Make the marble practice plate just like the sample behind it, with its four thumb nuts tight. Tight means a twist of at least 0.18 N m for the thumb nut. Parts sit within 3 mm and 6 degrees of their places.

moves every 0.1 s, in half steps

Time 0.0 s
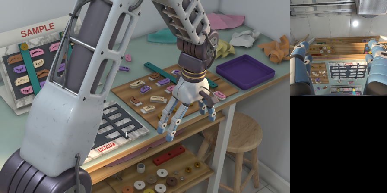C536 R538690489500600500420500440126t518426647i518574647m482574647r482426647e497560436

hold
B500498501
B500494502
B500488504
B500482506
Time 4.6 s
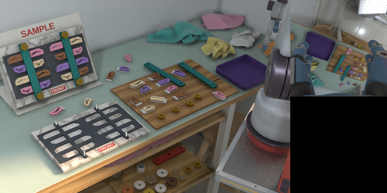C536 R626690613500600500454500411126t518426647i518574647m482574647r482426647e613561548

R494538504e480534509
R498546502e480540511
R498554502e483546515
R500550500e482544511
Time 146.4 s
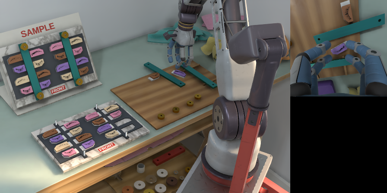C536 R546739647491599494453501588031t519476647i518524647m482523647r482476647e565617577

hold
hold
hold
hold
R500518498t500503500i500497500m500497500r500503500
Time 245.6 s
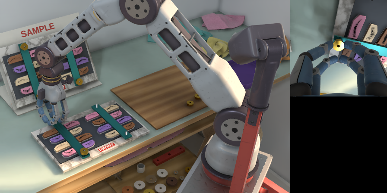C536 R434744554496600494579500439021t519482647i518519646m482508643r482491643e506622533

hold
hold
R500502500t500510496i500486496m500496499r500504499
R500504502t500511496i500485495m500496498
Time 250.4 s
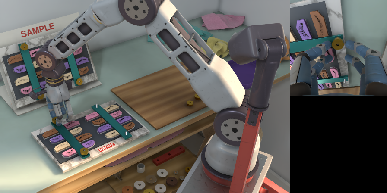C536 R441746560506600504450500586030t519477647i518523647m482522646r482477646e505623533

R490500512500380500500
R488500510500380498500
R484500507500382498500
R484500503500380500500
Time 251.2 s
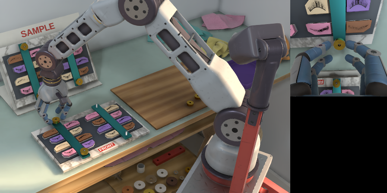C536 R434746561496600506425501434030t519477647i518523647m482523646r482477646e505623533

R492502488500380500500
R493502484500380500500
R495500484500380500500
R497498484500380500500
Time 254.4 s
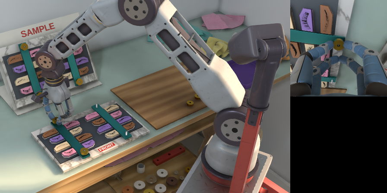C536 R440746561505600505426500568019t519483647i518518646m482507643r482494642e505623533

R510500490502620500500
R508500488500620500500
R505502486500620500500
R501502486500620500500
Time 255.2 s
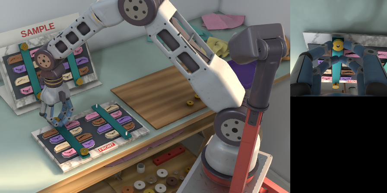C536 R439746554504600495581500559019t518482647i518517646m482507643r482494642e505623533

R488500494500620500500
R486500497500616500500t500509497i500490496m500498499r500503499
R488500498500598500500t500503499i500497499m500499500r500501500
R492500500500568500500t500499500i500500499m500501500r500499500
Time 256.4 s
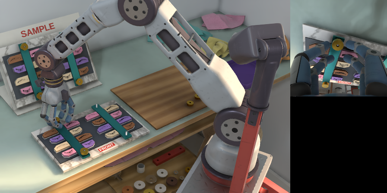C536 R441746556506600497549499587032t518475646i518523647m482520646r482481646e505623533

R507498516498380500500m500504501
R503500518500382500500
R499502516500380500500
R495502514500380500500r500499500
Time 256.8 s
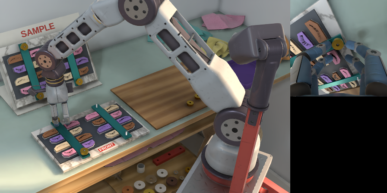C536 R441746559507600502468500595030t518477647i518523647m482522646r482478646e505623533

R493500514500380500500
R488500512500382500500
R488500510500382500500
R486500507500380500500
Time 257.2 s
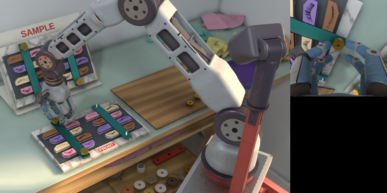C536 R439746562503600506409500541030t518477647i518523647m482522646r482477646e505623533

R484500505500380500500
R484500501500380500500
R484500499500380500500
R484500495500380500500
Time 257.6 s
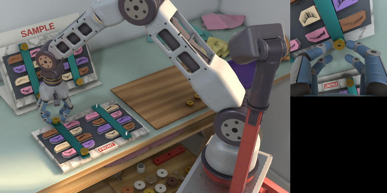C536 R435746562497600507409500459030t518477647i518523647m482522646r482477646e505623533

R484502491500380500500
R487500486500380500500
R493498484500382500500
R495498484500382500500
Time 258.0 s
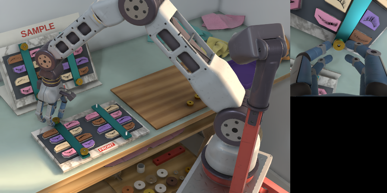C536 R433746559494600503468500405030t518477647i518523647m482522646r482477646e505623533

R497500482500380500500
R499502482500380500500
R503502484500380500500
R508502488500384498500t500503500i500497500m500498500r500502500
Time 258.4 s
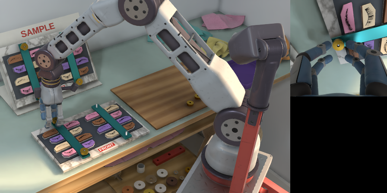C536 R433746556494600497549501413030t518477647i518523647m482522646r482477646e505623533

R510500490500402498500t500506500i500495500m500495500r500505500
R508500494500428500500t500506500i500495500
R504498496498460500500t500505500i500494500m500495500r500505500
Rt500503499i500498499m500499500r500501500
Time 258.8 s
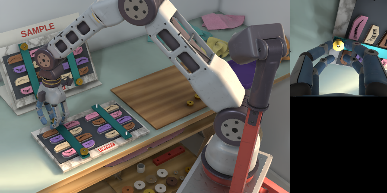C536 R434746554496600494581500442022t518481648i518519647m482517646r482483646e505623533

R500500500500498500500t500506497i500492497m500494498r500506498
Rt500510496i500487495m500489496r500510496
Rt500512495i500484494m500487495r500512495
R498500500500516500500m500492496
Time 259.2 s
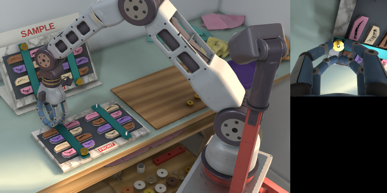C536 R434746554496600495581500441020t519483647i518518646m482506642r482492642e505623533

R494500502500542500500t500512496i500484494m500495498r500505498
R490500508500572500500m500497499
R490500512500598500500
R493500516500614500500
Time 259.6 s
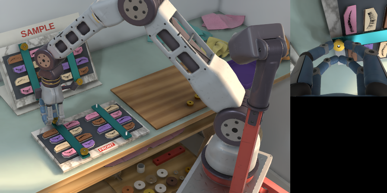C536 R433746556494600497539500408019t519483647i518519647m482506642r482493642e505623533

R495498518502620500500
R497498518502620502500
R501498518502620502500
R505498518500620502500
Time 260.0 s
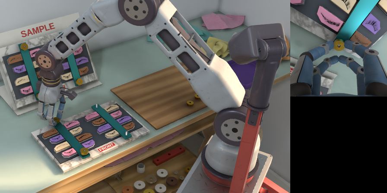C536 R433746560494600503458500409019t519484647i518519647m482506642r482493642e505623533

R507498516500620500500
R511498514500620500500
R512498512502620500500
R516498507502622500500
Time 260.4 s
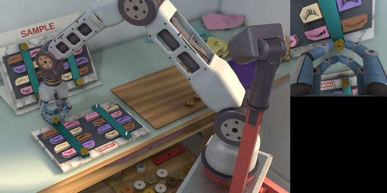C536 R436746562498600507405500470019t519484647i518519647m482506642r482493642e505623533

R516498505500622500500
R516498501500620500500
R514500497500620500500
R512498494502620500500
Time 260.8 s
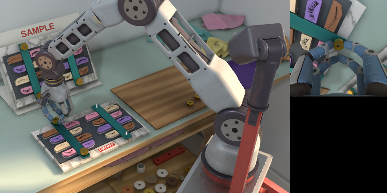C536 R439746561504600506414500551019t519483647i518518646m482506642r482493642e505623533

R512498494500620500500
R510498492500620500500
R508498490500622500500
R505500486502622500500
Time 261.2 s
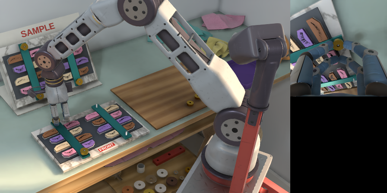C536 R441746559507600501480500598019t519482647i518517646m482506642r482493642e505623533

R501500486500622500500
R499500486500620500500
R496500488500620500500
R494498488502620500500
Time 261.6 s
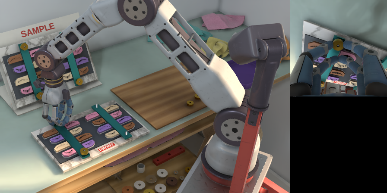C536 R440746555506600496559500581019t518482647i518517646m482506642r482493642e505623533

R490498490502620500500
R488498492500620500500t500513495i501486495r500503499
R486498495500620500500t500512495i501487495
R488498498500608500500t500506498i501493498m500499500r500501500
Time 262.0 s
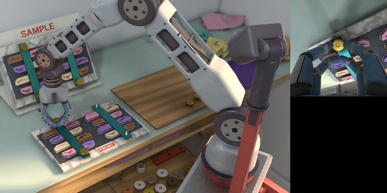C536 R437746553501600493599500512019t518482647i518517646m482506642r482493642e505623533

R490498500502588500500t501500500i500499500m500501500r500500499
R496500500500542500500t500499500i500501500r500499500
R502500498500486500500m500501500
R510500500500434500500t500500499i500501500m500501500r500499500
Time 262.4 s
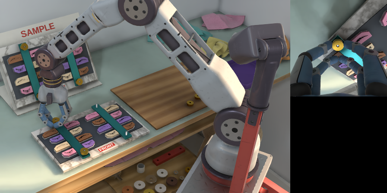C536 R437746553500600493600500496023t518480648i518519647m482508643r482492642e505623533

R514500501500402500500t500499500i500502500m500502500r500498500
R516502505500386500500t500495500i500505500m500507501r500493501
R516502509500382500500t500496499m500511502r500490502
R512500512500380500500t500498499i500503500m500511503r500490503
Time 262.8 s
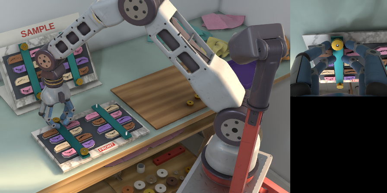C536 R440746555505600495574500567031t518475647i518523647m482516644r482484644e505623533

R509500516500380500500t500501500m500508503r500492503
R505500516500380500500m500505502r500495502
R505500516500380500500t500501500m500503501r500497501
R501498514500380500500
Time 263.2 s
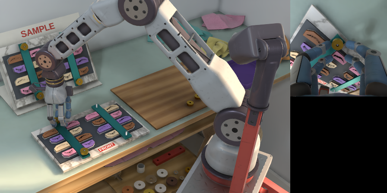C536 R441746558507600500499500600031t518477647i518523647m482522647r482478646e505623533

R499498516500380498500
R495500514500382498500
R490500512500382500500
R488500510500380500500
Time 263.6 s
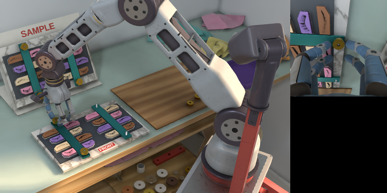C536 R440746561506600505433500574031t518477647i518523647m482522647r482478646e505623533

R486500509500380500500
R484502505500380500500
R484502501500380500500r500499500
R484502499500380500500
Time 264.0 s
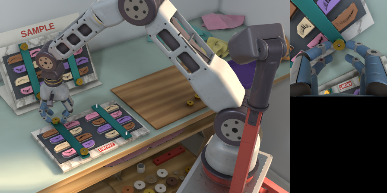C536 R437746562499600507401500489031t518477647i518523647m482522647r482477646e505623533

R484500497500382498500
R486500495500382500500
R486500491500380500500
R489498486500380500500
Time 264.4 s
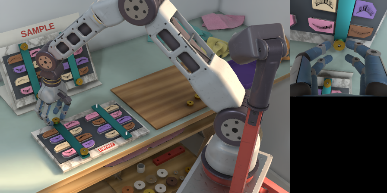C536 R434746561495600505433500426031t518477647i518523647m482522647r482477646e505623533

R489500484500380498500
R495500484498380500500
R497502484498380500500
R503498484500380500500
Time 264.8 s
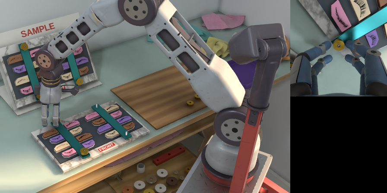C536 R433746557493600499520500402031t518477647i518523647m482522647r482477646e505623533

R505500484500380500500t500501500i500499500
R507500486500394500500t500504500i500496500m500496500r500503500
R508500492500414500500t500505500i500495500m500495500r500504500
R506500494500444500500t500505500i500495500m500495500r500504500
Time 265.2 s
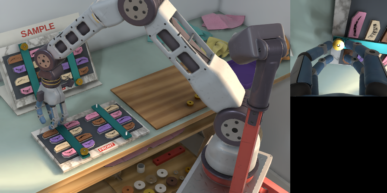C536 R434746554496600495577500437024t518481647i518520647m482519647r482480646e505623533

R504500498500474500500t500505500i500495500m500495500r500504500
Rt500500499i500499499r500504500
Rt500503498i500496498m500498499r500502499
Rt500508497i500490496m500493497r500506497
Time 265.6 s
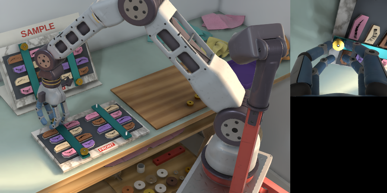C536 R434746554496600495581500442022t519481646i518519647m482515646r482484646e505623533

R500500500500506500500t500512497i500485495m500488495r500511496
R498498502500528500500t500512496i500484494m500488495r500511496
R496498506500556500500m500493497
R494498510500586500500i500485495
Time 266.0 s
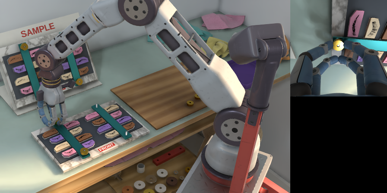C536 R434746555495600496563500423020t518482647i518518646m482505642r482492643e505623533

R494498512500608500500r500503499
R497498514500618500500
R499498516500620500500
R503498518500620500500
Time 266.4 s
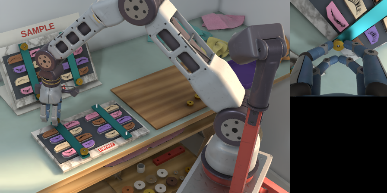C536 R433746558493600501488500401020t518482647i518518647m482505642r482492643e505623533

R505500518500620500500
R507500518500620500500
R509500516500620500500
R512500512500620500500
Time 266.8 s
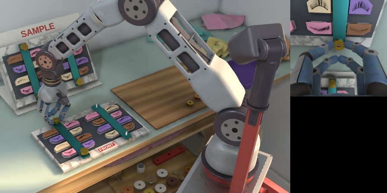C536 R435746561496600506418500443019t519483646i518519647m482505642r482492643e505623533

R512500510502620500500
R514500505500620500500
R516502503500618500500
R514500499500620500500
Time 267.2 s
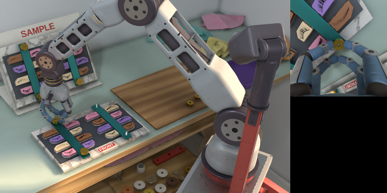C536 R438746562502600507402500522019t519483646i518518647m482505642r482492643e505623533

R512500496500620498500
R512500492500620500500
R510500488500620500500
R507500486502620500500
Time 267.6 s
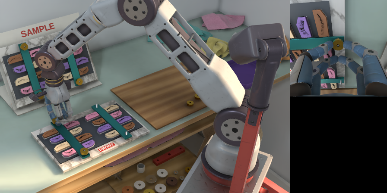C536 R440746560507600503451500587019t518482647i518517646m482505642r482492643e505623533

R505502484500620500500
R503500482500620500500
R499500482500620500500
R495498482500620500500
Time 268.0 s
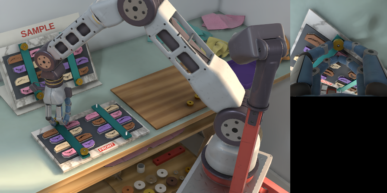C536 R441746556507600498531500595019t518483646i518518647m482505642r482492643e505623533

R493498484500620500500
R491498486500620500500
R488500490500620500500
R486500493502620500500
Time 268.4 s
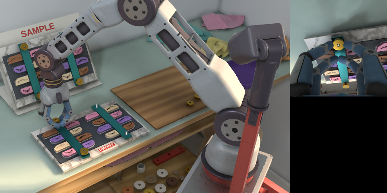C536 R439746554503600493591500541019t518483646i518518647m482505642r482492643e505623533

R486500495502616500500t500508497i500489496m500498499r500502499
R486498497500596500500t500502499i500497499m500499500r500501500
R490498500500566500500t500499500i500501500m500501500r500499500
R498500500500512500500
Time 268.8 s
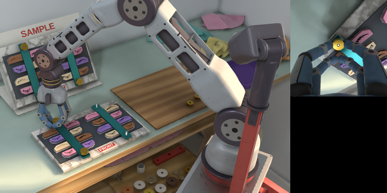C536 R436746553499600493599500483022t518481647i518519647m482506643r482491643e505623533

R506500500500460500500t500499500i500501500m500501500r500499500
R512502502500416500500i500501500m500501500r500499500
R516500503500392500500t500497500i500503500m500504500r500496500
R516502507500382500500t500495500i500504500m500510502r500492502
